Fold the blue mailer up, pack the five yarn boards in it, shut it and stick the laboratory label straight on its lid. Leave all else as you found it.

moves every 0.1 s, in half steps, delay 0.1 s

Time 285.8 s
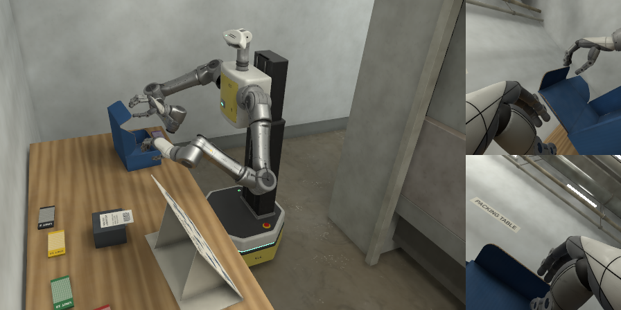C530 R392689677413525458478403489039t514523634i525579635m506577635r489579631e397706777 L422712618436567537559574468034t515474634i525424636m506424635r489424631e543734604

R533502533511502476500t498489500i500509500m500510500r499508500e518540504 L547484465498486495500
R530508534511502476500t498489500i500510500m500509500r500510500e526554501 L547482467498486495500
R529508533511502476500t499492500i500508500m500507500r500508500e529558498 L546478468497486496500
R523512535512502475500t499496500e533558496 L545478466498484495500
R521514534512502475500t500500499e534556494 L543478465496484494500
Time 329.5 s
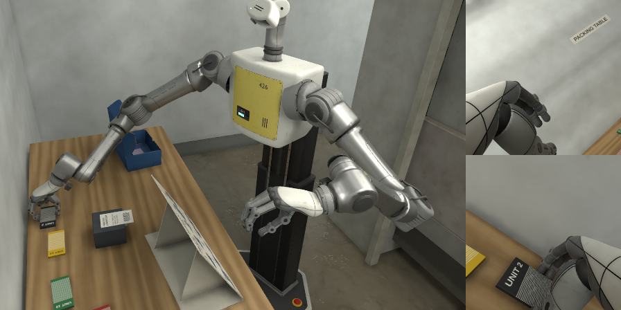C530 R331745546499600500406499466050t513515634i526581635m507582635r489544564e409661618 L521640420436576490575565512034t515474634i525424636m506424635r489424631e633662470

R501478502t501514498
R501476502t501514498r500501498e490484505
R501482502t501514498
Rt501514498r500501499
Rt501514498m500493498
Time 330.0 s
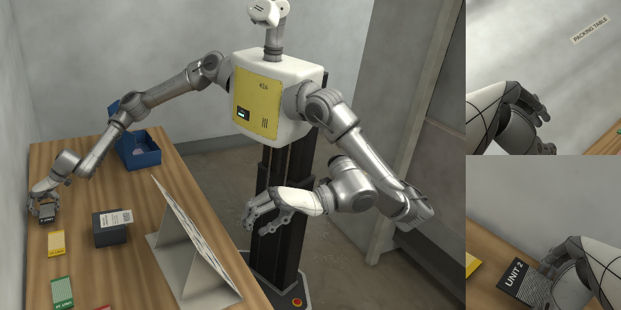C530 R331741546499600500406499466050t513515634i526581635m507582635r489546560e407658621 L521640421435576490575565512034t515474634i525424636m506424635r489424631e633662470

Rt501514498
R501496502t501514498
R505478504t501514499
R507454506t501514499
R511430512t501514499
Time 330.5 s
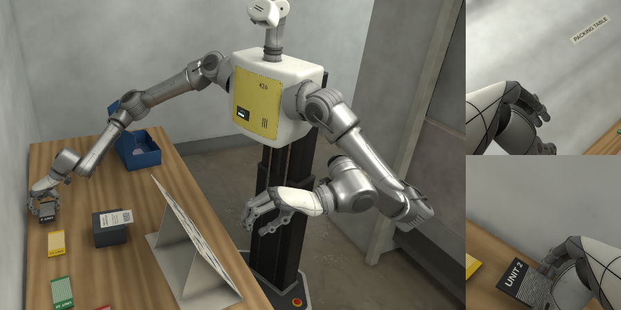C530 R332738547499600500406499466050t513515634i526581635m507581635r489546560e407658622 L521640420435576490575565512034t515474634i525424636m506424635r489424631e633662470

R515416513t501515498
R519414514t501515498e484448541
R519416512500498500500t501515498e485446537
R522424511501492498500t501514498
R524430509501484498500t501514498
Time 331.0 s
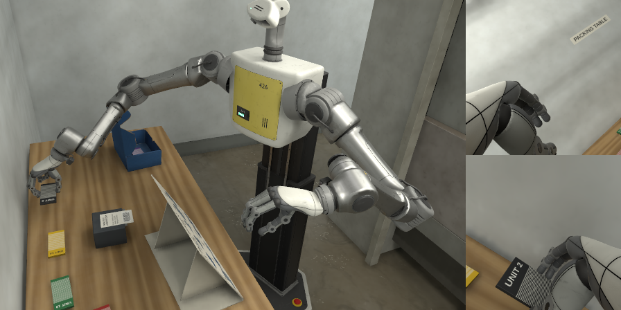C530 R336717550498600499406498465050t513515634i526581635m507581635r489546560e404646633 L521640421435576490575565512034t515474634i525424636m506424635r489424631e634662470

R526432510501478498500t501514498
R528434510499474498500t501514499
R531436507499472498500t501514499
R534438506501472498500t501514499
R536438504501474498500t501515498
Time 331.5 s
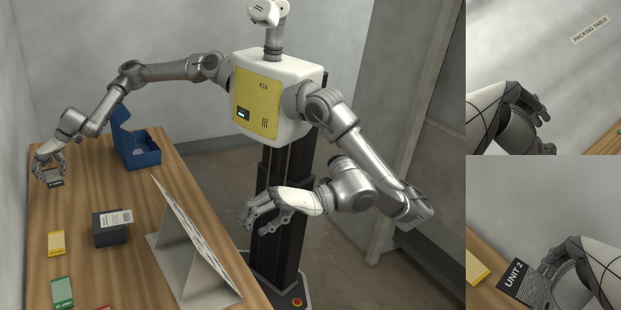C530 R343701552499600499416499446050t513515634i526581635m507581635r489546560e403633644 L521640421435576490575565512034t515474634i525424636m506424635r489424631e633662470

R539440503500474500500
R541440502500472500500
R543442502501472498500
R546446501499474498500e503450518
R548448502499474498500e505450518
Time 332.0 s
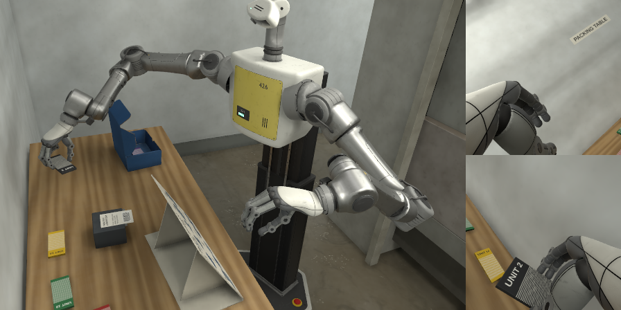C530 R352687552499600499429499430050t513515634i526581635m507581635r489546560e403620652 L521640421435576490575565512034t515474634i525424636m506424635r489424631e633662470

R548450500501474498500
R551454498501472498500
R553456497501472498500
R553456497500474500500
R557462496499474498500
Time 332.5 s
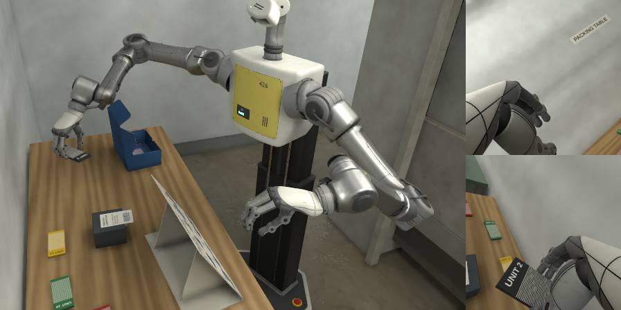C530 R366674552499600499450499413050t513515634i526581635m507581635r489546560e405609657 L521640421435576490575565512034t515474634i525424636m506424635r489424631e633661471

R560468495499474498500
R558472494501474498500
R554476493501478498500
R543482494501482498500
R532488497500488500500
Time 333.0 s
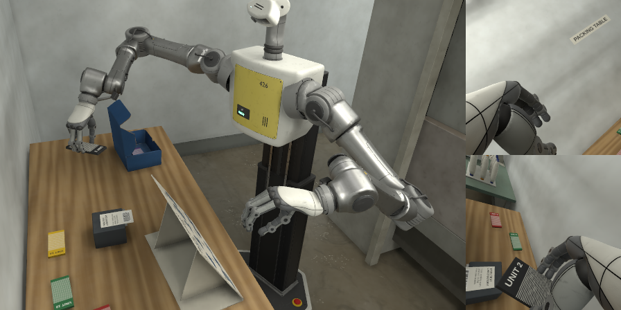C530 R380667550500600499469499405050t513515634i526581635m507581635r489546560e407602659 L521640421435576490575565512034t515474634i525424636m506424635r489424631e633661471

R517492499
hold
hold
hold
R501498502500498500500 B500500497
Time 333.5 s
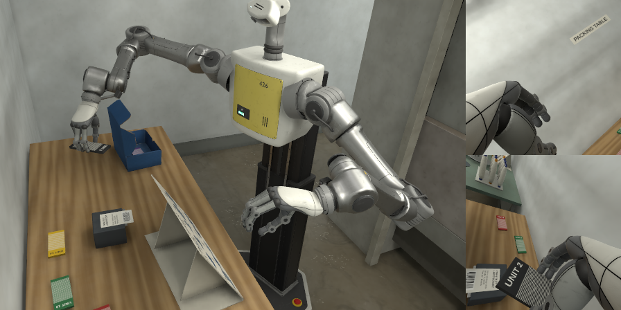C530 R383666549500600499473499404050t513515634i526581635m507581635r489546560e407601659 L521640421435576490575565512034t515474634i525424636m506424635r489424631e633661471

B500500490
B500500478
R501500502 B500500466
B500500455
B500500446
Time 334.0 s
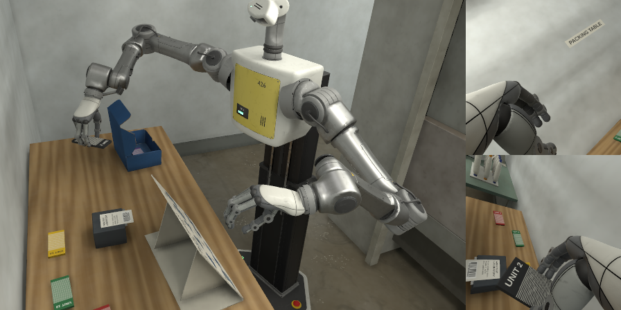C530 R381666562500600500467500406050t513515634i526581635m507581635r489546560e412601667 L508640423435576495575565507034t515474634i525424636m506424635r489424631e626661466

B500500437
B500500430
B500500424
B500500421
B500500419
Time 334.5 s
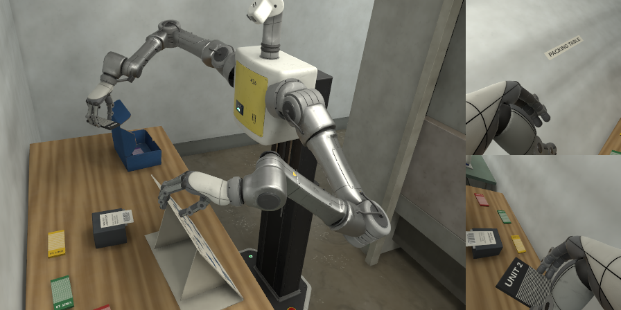C530 R380666604500600500445500417050t513515634i526581635m507581635r489546560e435601697 L470640438436576511575565488034t515474634i525424636m506424635r489424631e596661451

B500500419
B500500420
B500500424
B500500430
B500500437
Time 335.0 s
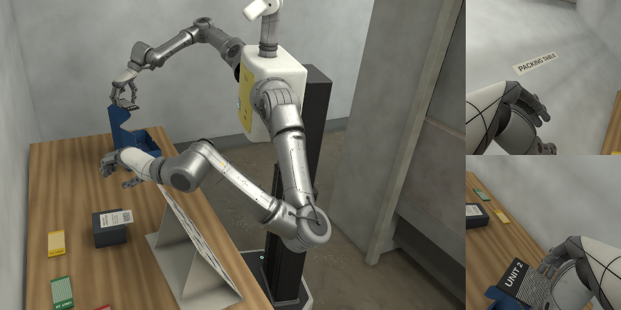C530 R392666650500600500423499436050t513515634i526581635m507581635r489546560e471601724 L431640466442576529568565467034t515474634i525424636m506424635r489424631e556661442

B500500446
B500500455
B500500467
B500500478
hold
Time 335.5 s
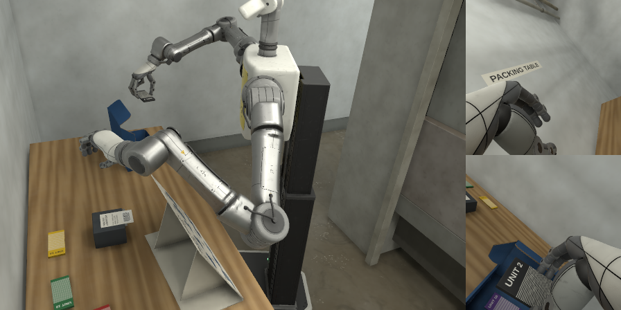C530 R405666675499600499414499450050t513515634i526581635m507581635r489546560e498601736 L413640487447576538562565456034t515474634i525424636m506424635r489424631e529661443

hold
hold
hold
hold
hold
R503516501
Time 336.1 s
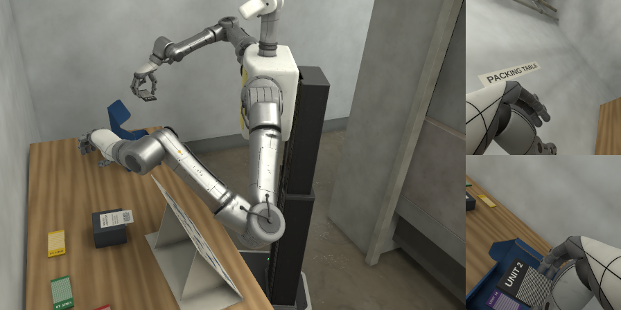C530 R406666677500600500413499450050t513515634i526581635m507581635r489546560e501601737 L412640488447576539562565456034t515474634i525424636m506424635r489424631e527661444

R501538502
R499560503
R499574503
R498582501500502500500
R496582497
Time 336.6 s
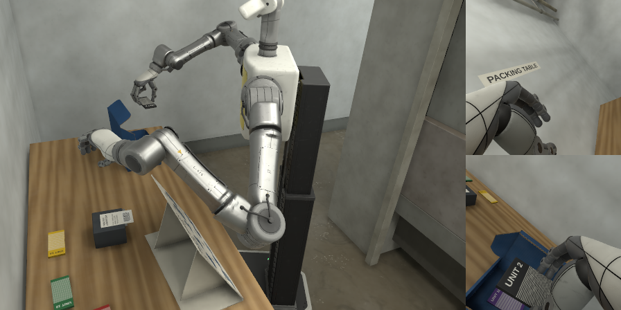C530 R405677677500600500413500450050t513515634i526581635m507581635r489546560e499608737 L412640488447576539562565456034t515474634i525424636m506424635r489424631e527661444

R495582498
R492580498
R489578497501502502500
R486574496
R483576493
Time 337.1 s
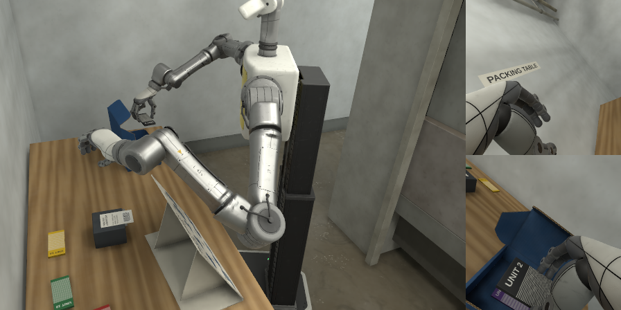C530 R403699676500600500413500451050t513515634i526581635m507581635r489546560e495623735 L412640488447576539562565456034t515474634i525424636m506424635r489424631e527661444

R476576493
R472576490
R472574490
R476574493
R481574494e477550469
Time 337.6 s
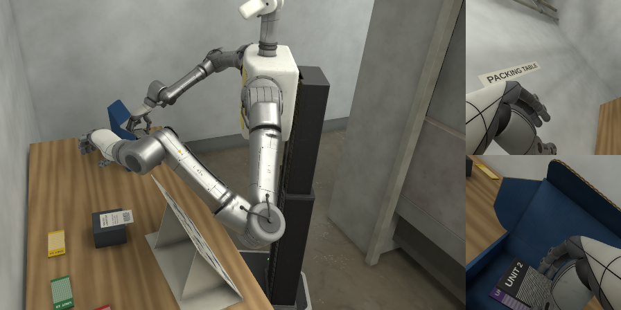C530 R397718674500600500413500452050t513515634i526581635m507581635r489546560e489639728 L412640488447576539562565456034t515474634i525424636m506424635r489424631e527661443

R488570495e482546471
R493562495e487542473
R495550496
R496534497
R499524498t504514498m499493498
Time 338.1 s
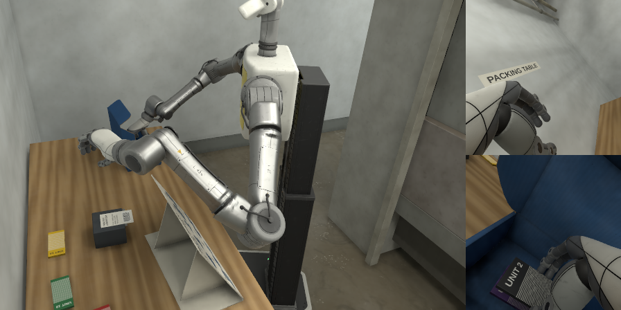C530 R392737673500600500412500452050t513515634i526581635m507581635r489546560e485650721 L412640488447576539562565456034t515474634i525424636m506424635r489424631e527661444

R503520501t504514498
R504518500t504514498
R503512501t504514499
Rt504514499
R503502501t504514499
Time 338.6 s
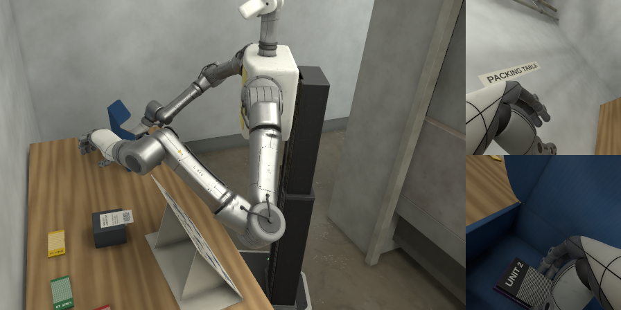C530 R392743673500600500412500452050t513515634i526581635m507581635r489546560e485654719 L412640488447576539562565456034t515474634i525424636m506424635r489424631e527661444

Rt504514499
Rt504514499
Rt503511499i499496500m500495499
Rt501504500i500499500m500498500
R503500501t500499500i500501500m500501500
R503498501
R503492501t500499500i500501500m500501500
R503472501i500501500m500501500
R505450502t500497500i500503500m500503500
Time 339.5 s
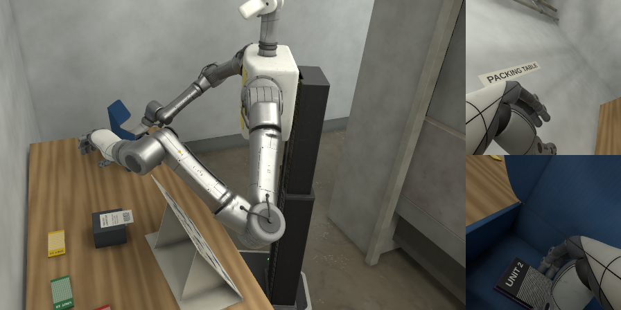C530 R392743672500600500412500452053t512513634i526582635m507583635r489546560e485654719 L412640488447576539562565456034t515474634i525424636m506424635r489424631e527661444

R508426502t499495500i500508500m500508500r500499503
R512412505t499496500i500508500r500498506
R515404508t500499500m500505500r500497507
R522406511t500501500r500499506
R532406512r500500505
